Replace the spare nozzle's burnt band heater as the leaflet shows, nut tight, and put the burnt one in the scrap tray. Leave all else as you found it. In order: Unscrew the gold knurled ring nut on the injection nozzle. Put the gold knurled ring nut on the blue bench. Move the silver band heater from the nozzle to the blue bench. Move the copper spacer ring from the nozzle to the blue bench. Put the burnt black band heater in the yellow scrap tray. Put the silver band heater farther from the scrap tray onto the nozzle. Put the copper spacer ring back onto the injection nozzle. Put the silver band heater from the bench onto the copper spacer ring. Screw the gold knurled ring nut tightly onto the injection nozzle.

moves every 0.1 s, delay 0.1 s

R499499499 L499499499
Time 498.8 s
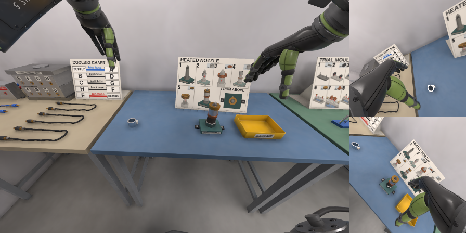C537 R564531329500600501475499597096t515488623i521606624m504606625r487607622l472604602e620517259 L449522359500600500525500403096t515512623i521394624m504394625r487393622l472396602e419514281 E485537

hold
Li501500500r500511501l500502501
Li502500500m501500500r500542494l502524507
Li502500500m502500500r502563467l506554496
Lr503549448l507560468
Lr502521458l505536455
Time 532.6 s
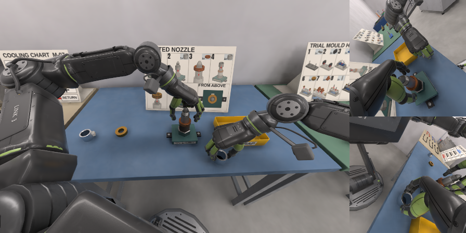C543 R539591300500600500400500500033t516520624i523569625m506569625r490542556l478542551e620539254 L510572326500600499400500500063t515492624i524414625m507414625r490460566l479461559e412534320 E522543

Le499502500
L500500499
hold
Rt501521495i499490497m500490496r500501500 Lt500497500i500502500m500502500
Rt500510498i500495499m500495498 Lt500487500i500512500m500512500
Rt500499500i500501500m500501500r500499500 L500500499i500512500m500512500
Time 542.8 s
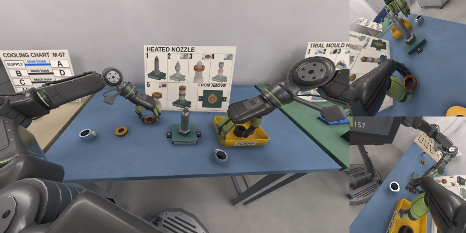C543 R549576309501600500400501500060t515509624i524584625m507584625r490541565l479539559e619535255 L472594346500600500400500500038t515480624i524427625m506427625r490457556l478458551e389550303 E522543

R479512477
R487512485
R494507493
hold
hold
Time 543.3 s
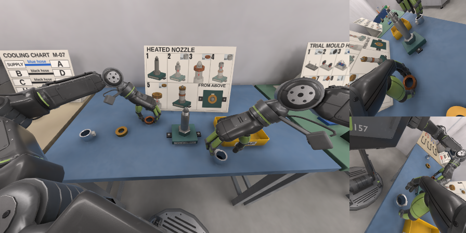C543 R540582300500600500400500500060t515509624i524584625m507584625r490540566l478539560e620536254 L472594346500600500400500500038t515480624i524427625m506427625r490457556l478458551e389550303 E522543

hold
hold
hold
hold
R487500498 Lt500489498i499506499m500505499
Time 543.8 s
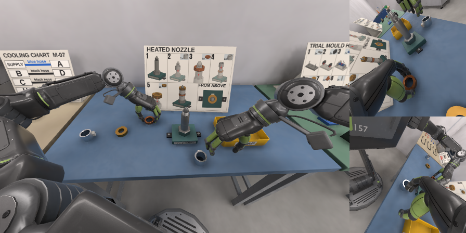C543 R540582300500600500400500500060t515509624i524584625m507584625r490540566l478539560e620536254 L472594346500600500400500500038t515480624i524427625m506427625r490457556l478458551e389550303 E522543

R473500497500501500500 L500499499t500501500i500501500m500501500
R465500497 Lt500502500i500498500m500498500
R465501497500502500500e482489519 L500497499t500503500i500495500m500495500
R476508497e487492513 L500487499t500508500i500489500m500489500r500501502l500501501
R488515497e494502508 L500475498501501500500t500508500i500490500m500490500r500503503l500500503
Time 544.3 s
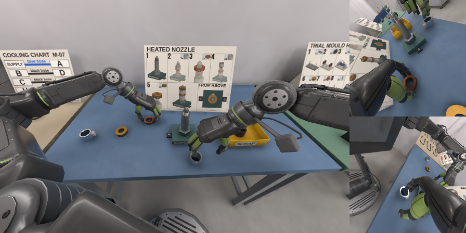C543 R525583299501600500400501502060t515509624i524584625m507584625r490540566l478539560e613533261 L471593346500600499400500500046t515484624i524424625m506424625r490457556l478458551e389550303 E522543

R497518498e499508505 L495471495501503500500i500494500m500494500r500502506l500501503
R500516498 L487475492500506500500t501501500i500499500r500501504l501502506
R502515498 L475483489500511500500
Rm499503504 L465492486499515501500r500500502l500500503
Rm499505505 L461495485499517500500r500500502l500500502
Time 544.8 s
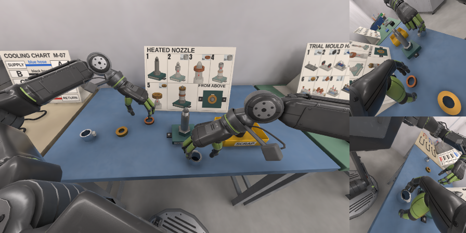C543 R522587300497600501400497502058t515509624i524585625m507580621r490540566l478539560e612535264 L463582343500600500401500513060t515490624i524416625m506416625r490460562l479461558e387549300 E522543

L460495484499517500500r500500502
R505512499m500507506 L460494483500517501500r500500502
Rm500508506 L460494483500518501500r500500502
Rm500509507 L460495483499518501500
Rm500510507 L460495484499518501500
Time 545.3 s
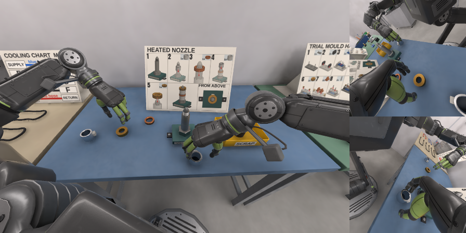C543 R522587300497600502400497502058t515509624i524585625m506580622r490540566l478539560e613535264 L441579334501600500410500544059t515490624i524416625m506416625r490460565l478461559e381551290 E522543

Ri499499501m500511507 L460495484499517501500
L462496485499516501500
Ri500499500m499510505 L474498490499512501500
L487500495500507501500
Rm500495498 L493500496500504501500
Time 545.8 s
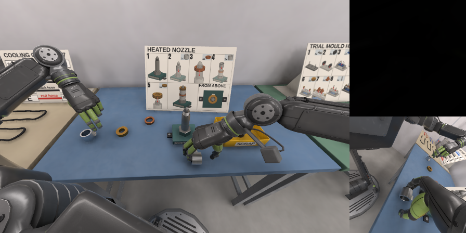C543 R523590299499600500400499502064t515509624i523584626m506592629r490540566l478539560e613536263 L423578326501600500425501566059t515490624i524416625m506416625r490460566l478461559e378553283 E522543

Rm501493497 L493501495500503500500
Ri500501500m501494497e498498501 L492502495499503500500e498496495
Re498499501 L493501496500504501500e498491495
Rm500499499 L494500497500504501500e500491495
L494500497500504500500e500491495
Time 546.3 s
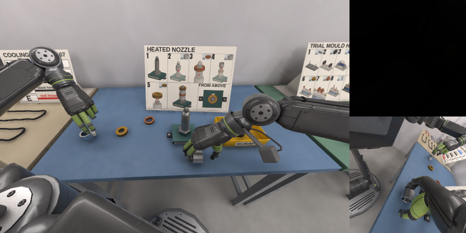C543 R523590299500600500400500502060t515509624i524584626m506585626r490540566l478539560e612535264 L419578324500600500429500571059t515490624i524416625m506416625r490460566l478461559e377551280 E522543

L493501496500503500500e499491494
L492503495500504501500e499492494
L489507494500506501500e498494492
L490508495500506500500e499495495
L495504497
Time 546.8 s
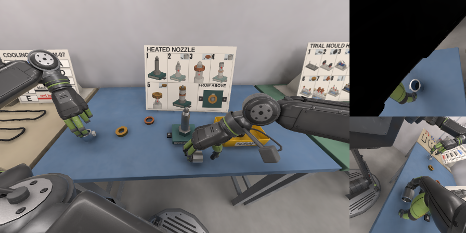C543 R523590299500600500400500502060t515509624i524584626m506584625r490540566l478539560e612535264 L413581322500600500436500577059t515490624i524416625m506416625r490460566l478461559e376547277 E522543

L499500499500501500500
hold
hold
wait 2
L502499500
hold
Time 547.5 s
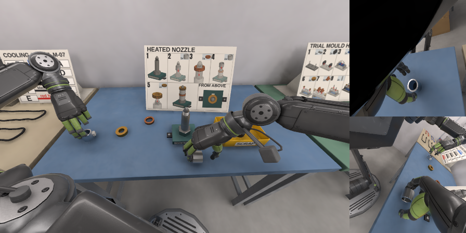C543 R523590299500600500400500502060t515509624i524584626m506584625r490540566l478539560e612535264 L412582322500600499437501578059t515490624i524416625m506416625r490460566l478461559e376546276 E522543

hold
hold
Re501505501
Re502516503
Re503526504
Re501529505
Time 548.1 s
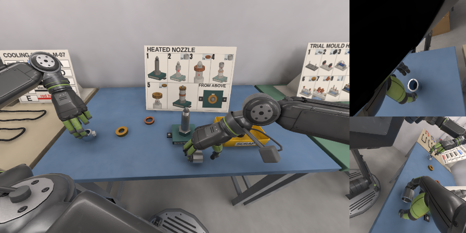C543 R523590299500600500400500502060t515509624i524584626m506584625r490540566l478539560e613538264 L413582322500600499437501578059t515490624i524416625m506416625r490460566l478461559e376546276 E522543

Re501529504
Re498529505
R496498499e495523508
R491495500e490512510
R490487502501501500500
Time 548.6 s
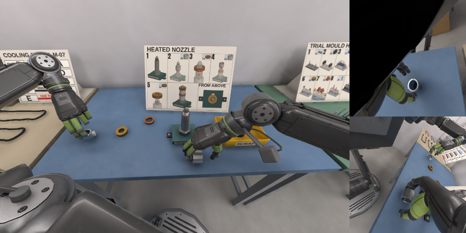C543 R523590299500600500400500502060t515509624i524584626m506584625r490540566l478539560e612553267 L413582322500600499437500578059t515490624i524416625m506416625r490460566l478461559e376546276 E522543

R492479504501503500500
R496477503500507500500 L501499499
R499481501500512500500
R501488500500523500500
R501496499500535500500
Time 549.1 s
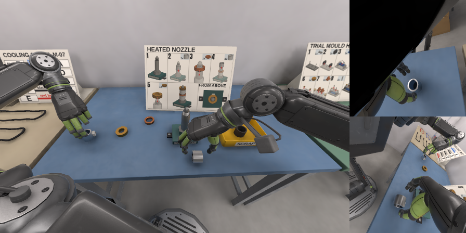C543 R519581301500600500401500513060t515509624i524584626m506584625r490540566l478539560e610548269 L413582322500600499437501578059t515490624i524416625m506416625r490460566l478461559e376546276 E522543

R501499499500543500500
R500499499500545500500
R500499499500545500500e487465502
R500500499500547499500
R501499500501548499500e470464514
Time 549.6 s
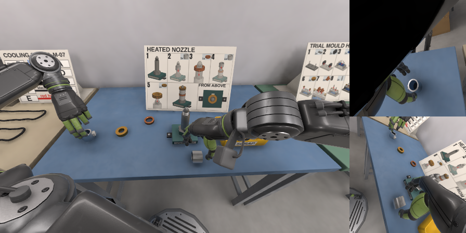C543 R519580301500600500437501577060t515509624i524584626m506584625r490540566l478539560e610534266 L413582322500600499437500578059t515490624i524416625m506416625r490460566l478461559e376546277 E522543

R499500499504537497500
R497501498507521492500
R495502497507511489500
R495503497507509487500
R495503497507509487500
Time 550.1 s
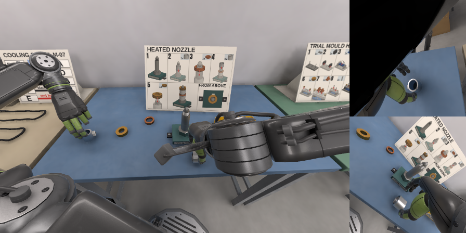C543 R518581300510599506487495599060t515509624i524584626m506584625r490540566l478539560e592519274 L413582322500600499437500578059t515490624i524416625m506416625r490460566l478461559e376546276 E522543

R494503497507509487500
R494503498506509486500
R494503498506509486500
R494502498505509487500
R495502498505509488500
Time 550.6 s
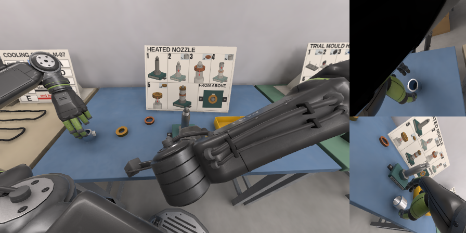C543 R516582299537592514502484599060t515509624i524584626m506584625r490540566l478539560e568512279 L413582322500600499437500578059t515490624i524416625m506416625r490460566l478461559e376546276 E522543

R497502498503506492500
hold
hold
hold
hold
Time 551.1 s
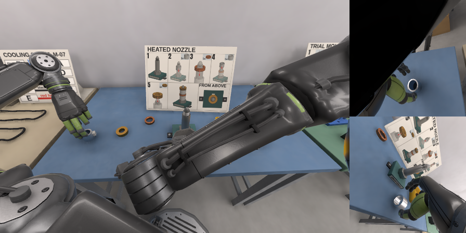C543 R514583299549586514508479597060t515509624i524584626m506584625r490540566l478539560e556511280 L413582322500600499437500578059t515490624i524416625m506416625r490460566l478461559e377546276 E522543

R504504501500499500500 L501509502500498500500
R508510501500498500500e506509506 L501519503500496500500
R510512502e509518510 L501519502
R509512502e510522511 L502513501
R508511502e508521510 L502507500
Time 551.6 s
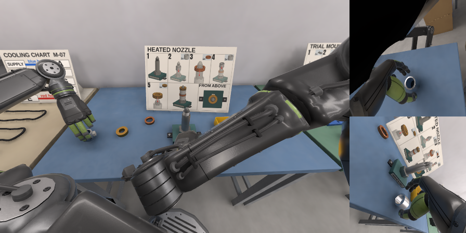C543 R517587300548586515506479598060t515509624i524584626m506584625r490540566l478539560e559515283 L413588323500600499435501576059t515490624i524416625m506416625r490460566l478461559e376546276 E522543

R507509501e505516507
R504505500
hold
hold
L500499499t500494500i500506500m500506500
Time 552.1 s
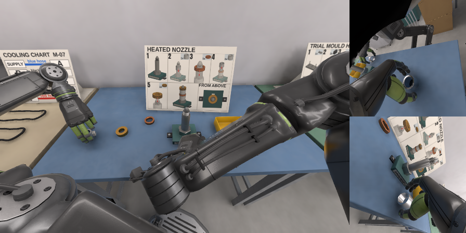C543 R519591300548586515506479598060t515509624i524584626m506584625r490540566l478539560e562521286 L413590323500600499435501576059t515490624i524416625m506416625r490460566l478461559e376546276 E522543

L500500500t500488500i500512500m500512500
Lt500488500i500512500m500512500
Lt500490500i500512500m500512500
Lt500491500i500512500m500512500
L501496499t500498499i500502499m500501499
